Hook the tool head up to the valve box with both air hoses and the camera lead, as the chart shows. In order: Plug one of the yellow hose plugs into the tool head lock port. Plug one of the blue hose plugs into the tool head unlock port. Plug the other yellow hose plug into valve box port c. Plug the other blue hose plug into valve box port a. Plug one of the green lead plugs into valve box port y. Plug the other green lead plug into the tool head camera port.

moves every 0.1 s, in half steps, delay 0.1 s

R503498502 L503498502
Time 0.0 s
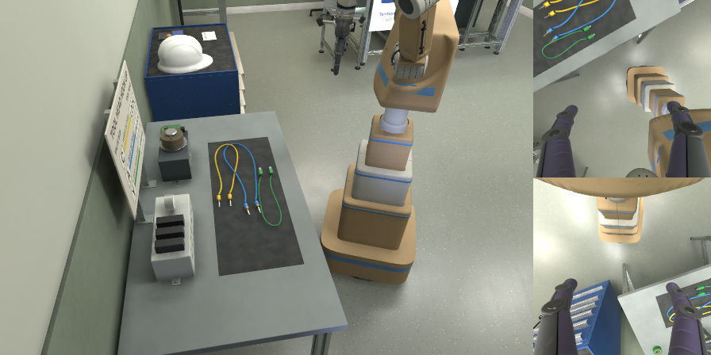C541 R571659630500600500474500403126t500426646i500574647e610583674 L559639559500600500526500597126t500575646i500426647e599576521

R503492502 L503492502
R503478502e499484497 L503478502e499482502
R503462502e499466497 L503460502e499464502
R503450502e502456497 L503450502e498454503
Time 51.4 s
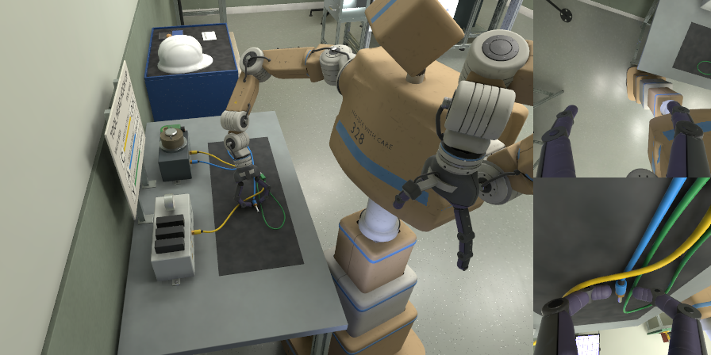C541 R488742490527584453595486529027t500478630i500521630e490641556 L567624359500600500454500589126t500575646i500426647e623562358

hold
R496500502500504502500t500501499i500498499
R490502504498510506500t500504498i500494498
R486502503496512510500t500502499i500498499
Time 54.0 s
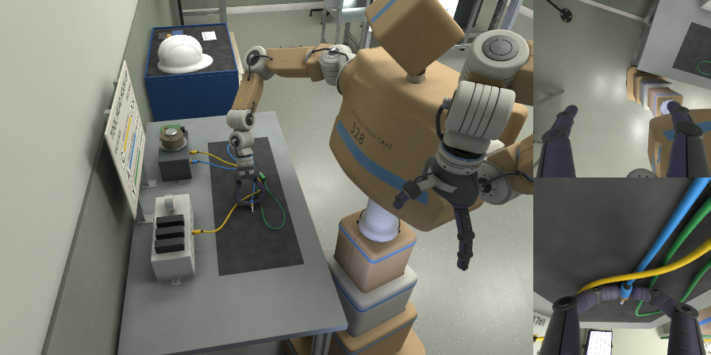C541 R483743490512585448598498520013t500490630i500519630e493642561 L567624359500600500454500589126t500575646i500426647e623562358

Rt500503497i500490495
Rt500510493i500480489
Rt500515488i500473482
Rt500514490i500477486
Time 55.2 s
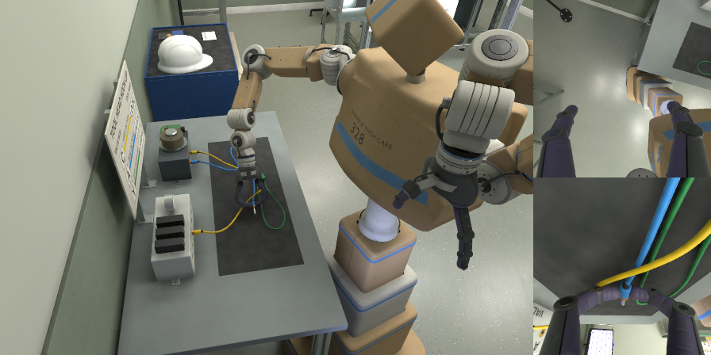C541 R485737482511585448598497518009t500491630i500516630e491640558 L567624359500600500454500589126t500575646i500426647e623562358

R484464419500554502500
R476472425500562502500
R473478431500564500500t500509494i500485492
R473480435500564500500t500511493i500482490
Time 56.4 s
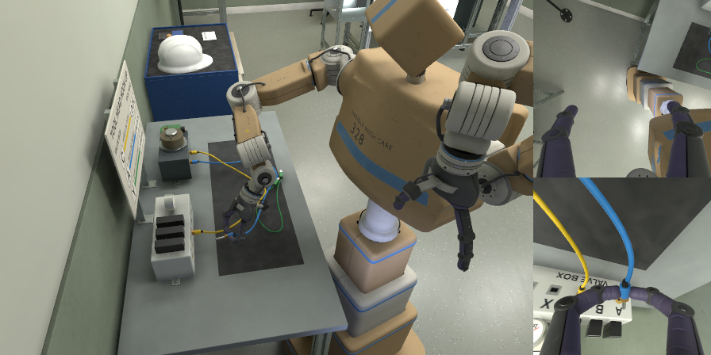C541 R467722437452585477541498409008t500491629i500515630e483646501 L567625359500600500454500589126t500575646i500426647e623562358

R469528469502534500500
R475532489500516500500
R482528501
R490518502
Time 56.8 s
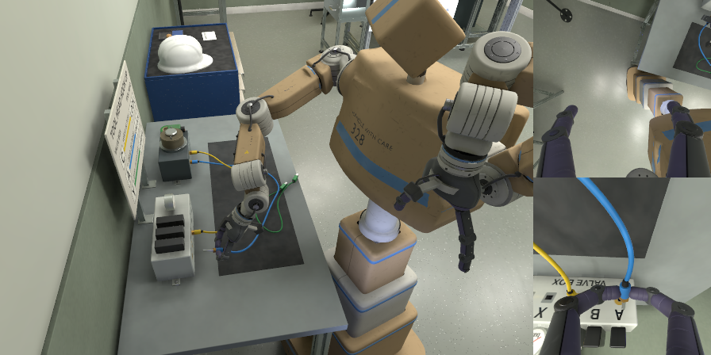C541 R460728429448585491516500401008t500491629i500515630e491648485 L567625358500600500454500589126t500575646i500426647e623562358

R496508502t500515489i500476484
R500504504t500511492i500481489
R500500504t500508495i500486493
Rt500507496i500488494
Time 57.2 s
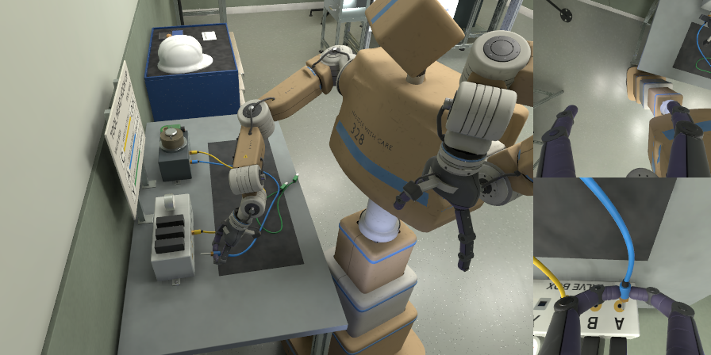C541 R458731428448585491516500401008t500491629i500515630e491649485 L567625359500600500454500589126t500575646i500426647e623562358

hold
hold
hold
hold
R500498506
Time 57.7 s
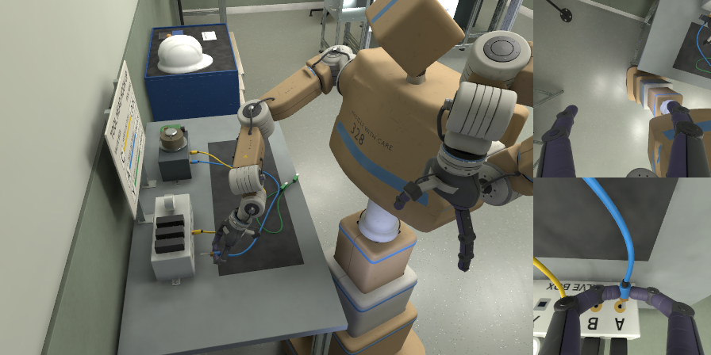C541 R458731428448585491516500401008t500491630i500516630e491649485 L567625359500600500454500589126t500575646i500426647e623562358

hold
hold
hold
hold
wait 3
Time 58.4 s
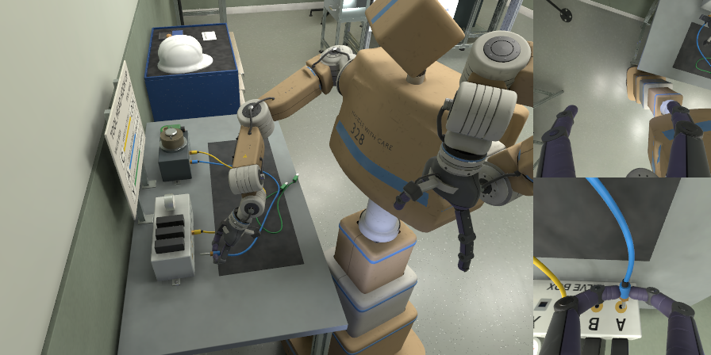C541 R458731429448585491516500401008t500491630i500515630e491649485 L567625359500600500454500589126t500575646i500426647e623562358

hold
hold
hold
hold
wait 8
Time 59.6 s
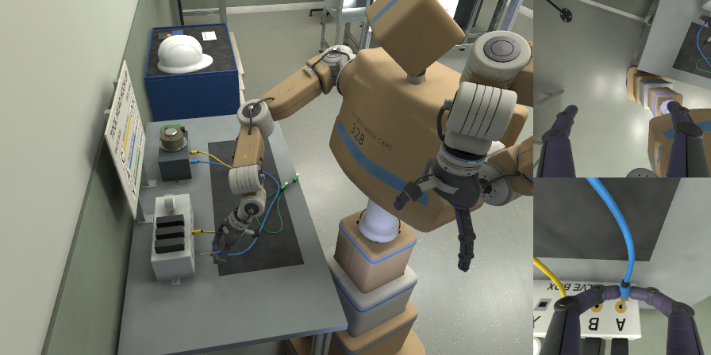C541 R458731429448585491516500401008t500491630i500515630e491649485 L567625359500600500454500589126t500575646i500426647e623562358

hold
hold
hold
hold
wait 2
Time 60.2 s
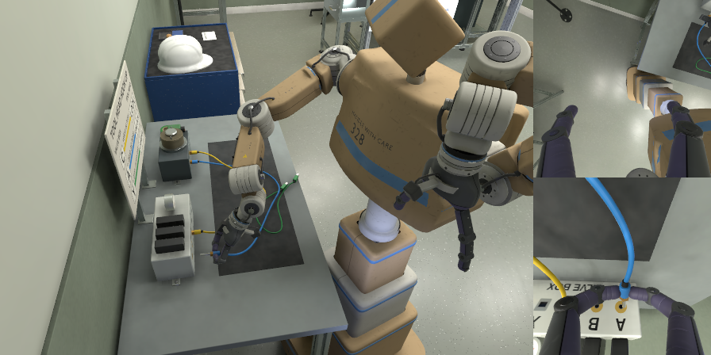C541 R458731429448585491516500401008t500491630i500515630e491649485 L567625359500600500454500589126t500575646i500426647e623562358

hold
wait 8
R492496504502502494500
R484496503503504486500
R474496501503504482500
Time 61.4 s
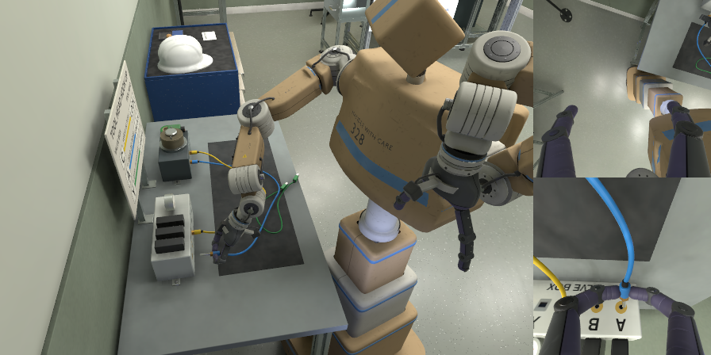C541 R457731429449586492516500401008t500491630i500515630e491649485 L567625359500600500454500589126t500575646i500426647e623562358

R468496502503502484500
R468496502502502490500
R474496499
R478496499
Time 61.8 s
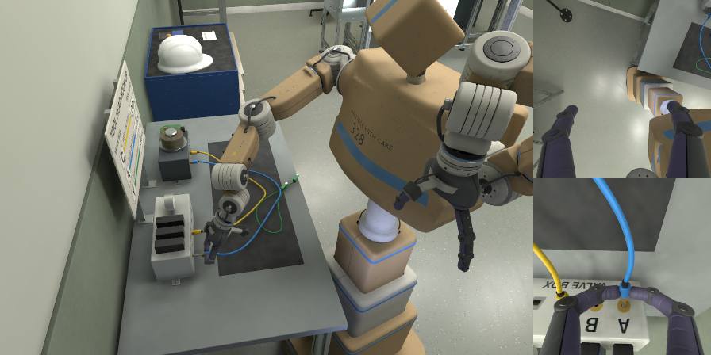C541 R451731429459591495513501401008t500491630i500515630e493647481 L567625358500600500454500589126t500575646i500426647e623562358

R478496501t500509494i500485492
R474494501t500511492i500482489
R478496501t500513491i500480487
R474494501t500514490i500478486
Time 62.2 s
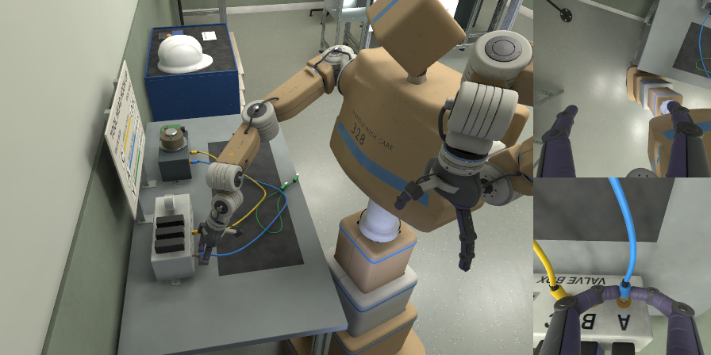C541 R448731428459591495514501401008t500491630i500515630e494646478 L567625359500600500454500589126t500575646i500426647e623562358

R470494499t500516489i500476484
R470494499t500516488i500475483
R476494501
hold
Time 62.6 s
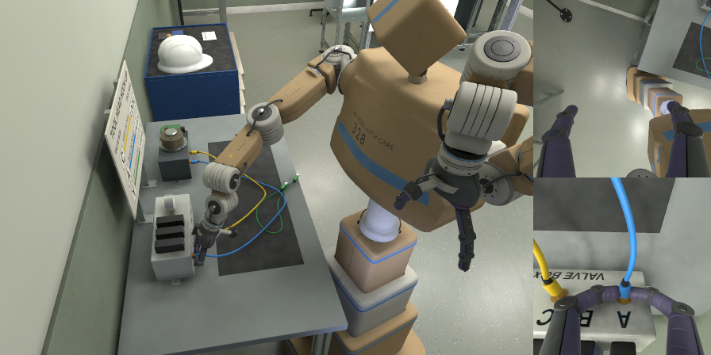C541 R444732427460591495514501401008t500491629i500515629e498646474 L567625359500600500455500589126t500575646i500426647e622562358

hold
hold
R488492503
R494492504
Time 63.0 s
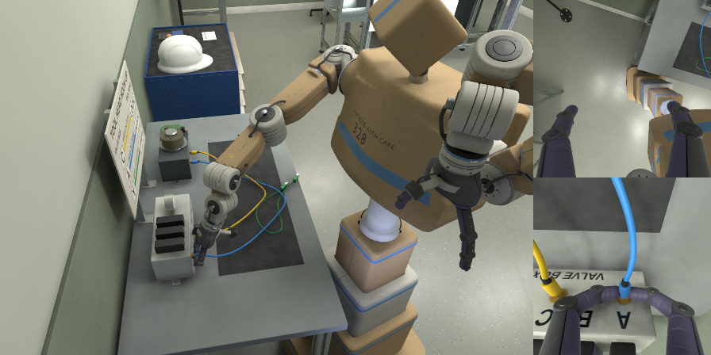C541 R444732427460591495514501401008t500491629i500515629e499646473 L568625359500600500454500589126t500575646i500426647e622562358

R500492506
R504490506
hold
R504492506
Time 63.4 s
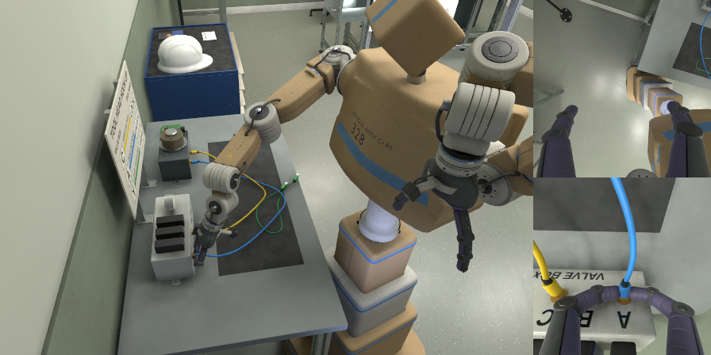C541 R445732427459591495514501401008t500491629i500515630e496646476 L567625358500600500454500589126t500575646i500426647e622562358

hold
hold
R502494504t500512491i500479487 Lt500495500i500506500
R500494504t500504497i500492496 Lt500488500i500512500
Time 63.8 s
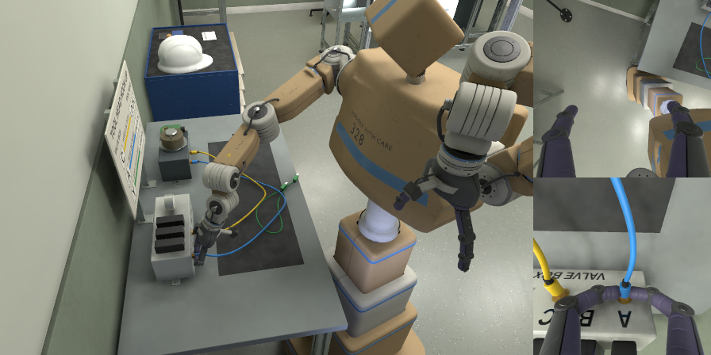C541 R445731428459591495513501401008t500491629i500516630e495646477 L567625358500600500454500589126t500575646i500426647e623562358

Rt500499500i500501500 Lt500488500i500512500
R500492504t500497500i500503500 Lt500490500i500511500
R502484504t500495500i500505500 Lt500493500i500511500
R508472506t500490500i500506500 Lt500495500i500511500
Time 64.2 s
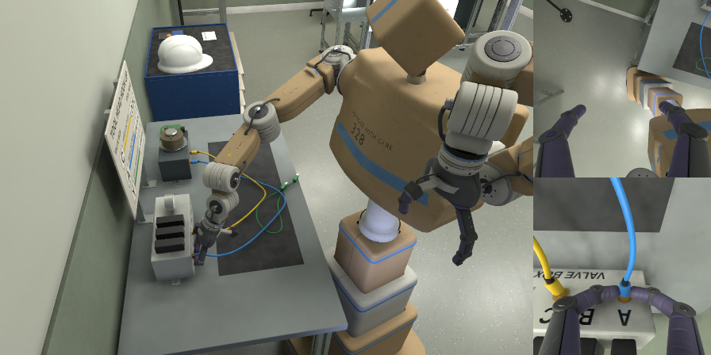C541 R445731428459591495513501401011t500489630i500517631e495646477 L567625359500600500454500589105t500561646i500440647e623562358

R528454509500498498500t500492500i500502500 Lt500495500i500511500
R545442516500492500500i500499500e464468542 Lt500494500i500511500
R550448532500472500500t500499500 Lt500493500i500511500
R546468550500452500500 Lt500492500i500511500
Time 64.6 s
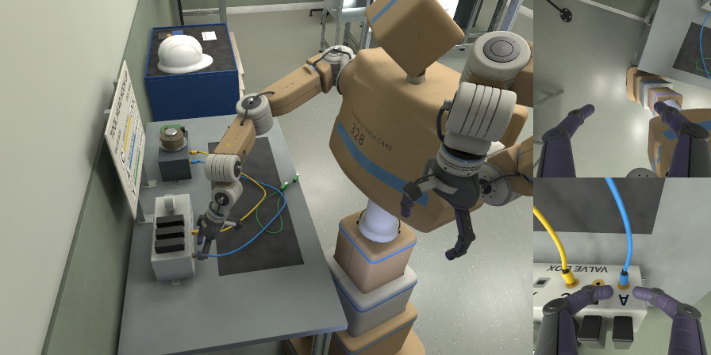C541 R449722428458591493516500401024t500480630i500521631e490641483 L567625358500600500454499589084t500554646i500453647e623562358

R539484556500440498500 Lt500492500i500512500
R535494558502434498500 Lt500492500i500512500
R533498557502434498500 Lt500492500i500511500
R531498555500434498500 Lt500492500i500506500
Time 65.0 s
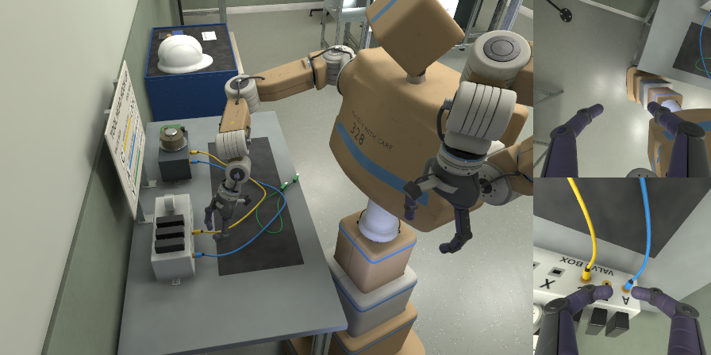C541 R458718438464591478553501415023t500480630i500519630e481639505 L567625359500600500454499589061t500544646i500467647e623562358

R531498553500434498500 Lt500489500i500504500
R531498553500432498500 Lt500488500
R531498553500432498500 Lt500496499i500508498
R529498555500432498500 Lt500490497i500519494
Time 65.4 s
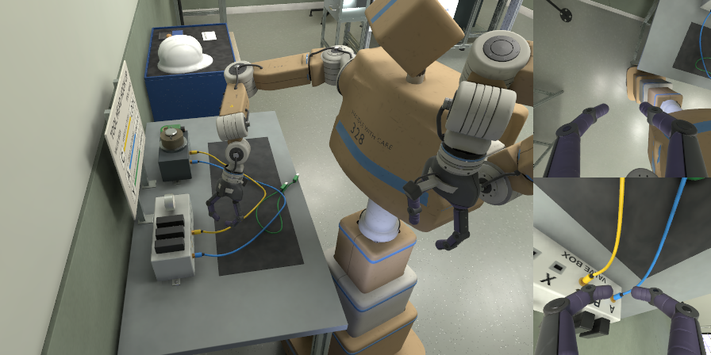C541 R464718449478591464586501449023t500480630i500519630e480638526 L567625359500600500454500589042t500531647i500473647e623562358

R529498553500432498500e509482558 Lt500497500i500499500
R528498551500434498500
R530496551500434500500
R528496551500434500500
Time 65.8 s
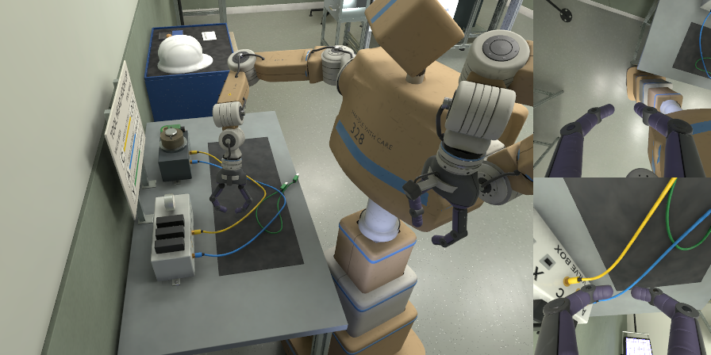C541 R470718460498591459600501496023t500480630i500519630e482635539 L567625359500600500454500589031t500526646i500478646e623562358

R528498549500436498500
R528498549500434498500
R528498547500434500500
R530496549500434500500
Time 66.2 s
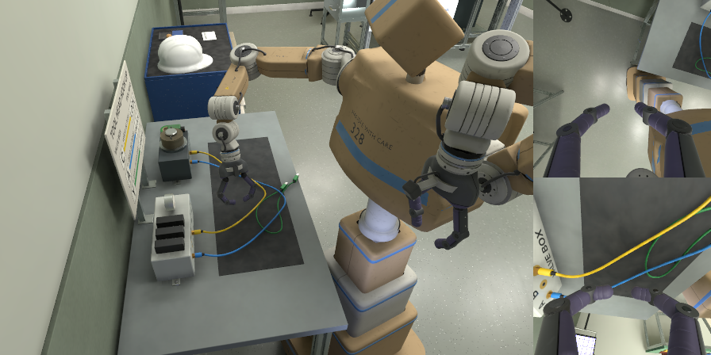C541 R477718470517591462591501542023t500480630i500519630e483632544 L567624359500600500454500589036t500526646i500474647e623562358

R530496549502434500500
R530498547502434500500
R530498547502434500500e491478474
R530496547502436500500
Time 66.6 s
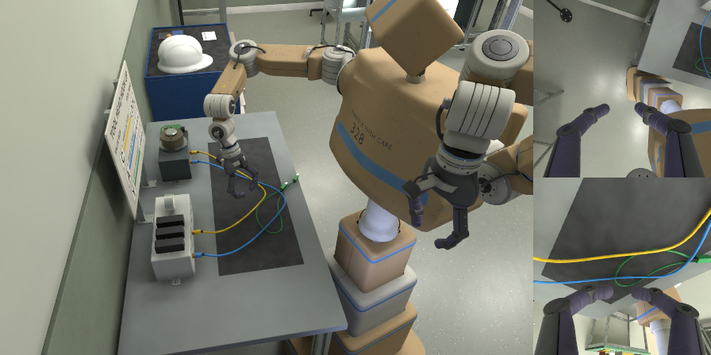C541 R483718481533591474560501580023t500480630i500519630e482629543 L567624359500600500454500589036t500526646i500474647e623562358

R530496547500434500500
R532498547500434498500
R536502548502434498500
R540504548502434500500
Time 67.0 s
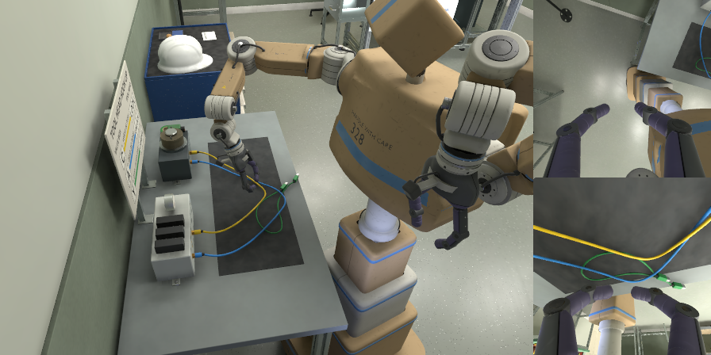C541 R490718491541591493516501599023t500480630i500519630e481626539 L567624359500600500454500589036t500526646i500474647e623562358

R546508550502434500500
R553514552502436500500
R561522555500436500500
R565526557500438500500
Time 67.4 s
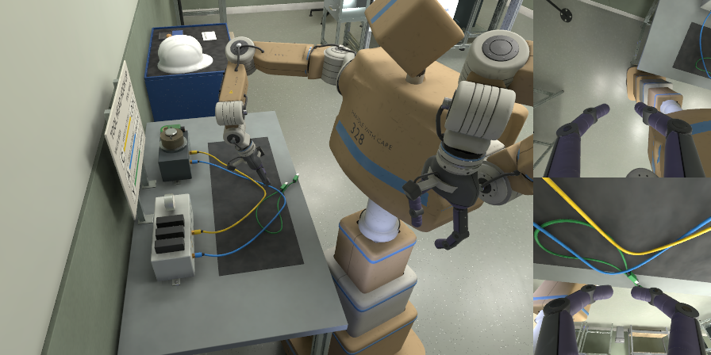C541 R499720502540591513468500595023t500480630i500519630e480625536 L567625359500600500454500589036t500526646i500474647e623562358

R567528555500440500500e495518478
R569530553500442500500
R569530553500444500500
R566528551500446500500
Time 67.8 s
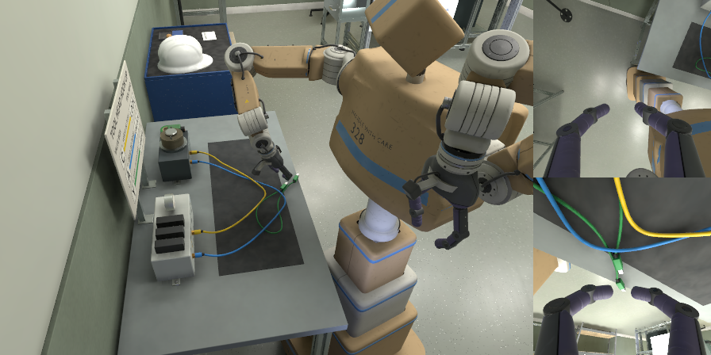C541 R512727515530591529430500571023t500480630i500519630e479629533 L567624359500600500454500589036t500526646i500474647e623562358

R554526541500456500500
R542524532500466500500
R523522519500480500500
R510516510
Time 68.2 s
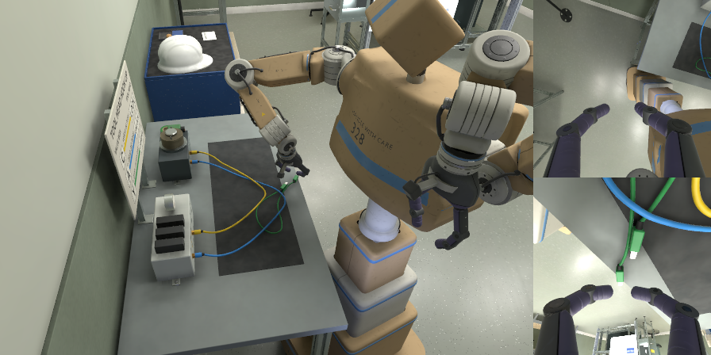C541 R523733524519591538410500544023t500480630i500519630e480638527 L567625359500600500454500589036t500526646i500474647e623562358

R504512504
R502506502
hold
hold
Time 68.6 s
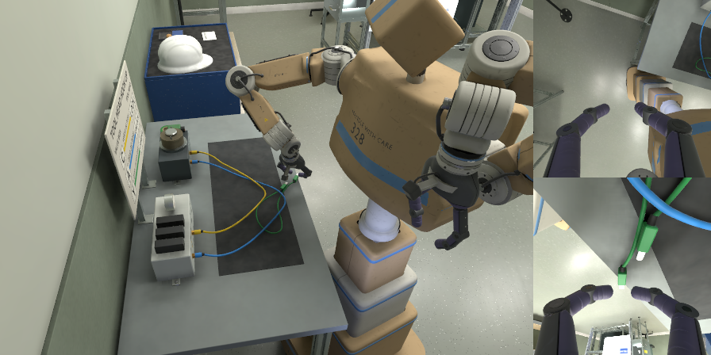C541 R524736525518591538409500541023t500480630i500519630e480641526 L567625359500600500454500589036t500526646i500474647e623562358

R502498500
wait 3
R502498500 L504498502
R502498498 L506496502
hold
hold
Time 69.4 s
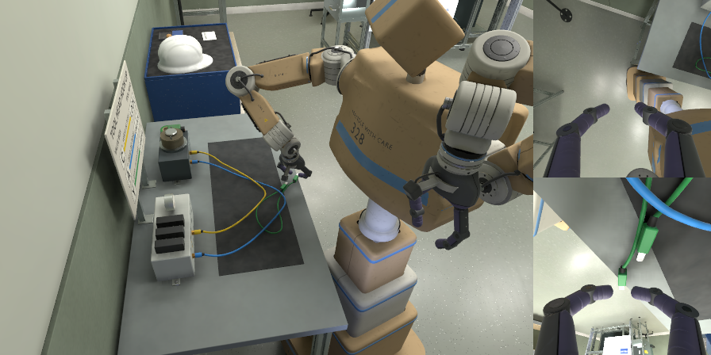C541 R524736525518591538409500541023t500480630i500519630e480642526 L567624359500600500454500589036t500526646i500474647e623562358

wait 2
L502500498500498502500
L504500490502492504500
L505502480504486508500e518508491
L507504470504482510500e527512489
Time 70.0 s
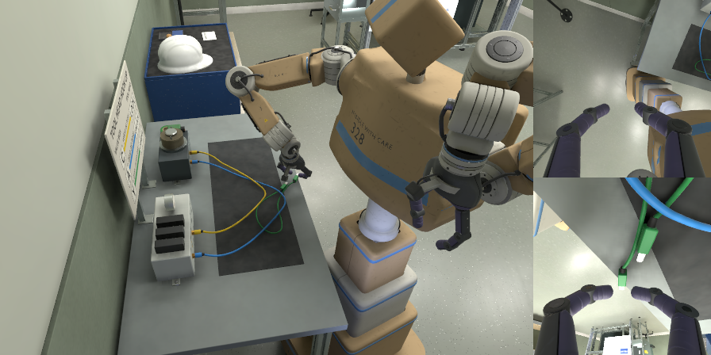C541 R524736525518591538409500541023t500480630i500519630e480642526 L567625358498600501452498588036t500526646i500474647e624562357

L510508461507478514500e535518484
L510512455509472516500e541524478
L510518451513468517500e545532474
L510524447515464519500e549540470
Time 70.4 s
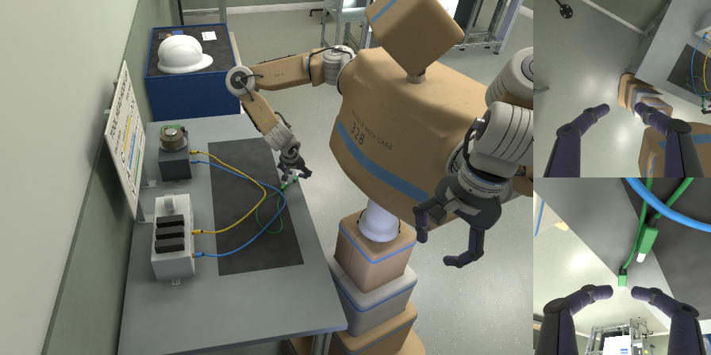C541 R524736525518591538409500541023t500480630i500519630e480642526 L568627350489599505439489579036t500526646i500474647e632566353

L508532448519462521500e551548468
L504542450523460521500e550556466
L500552454527460523500e548566464
L492558462531460523500e544574464
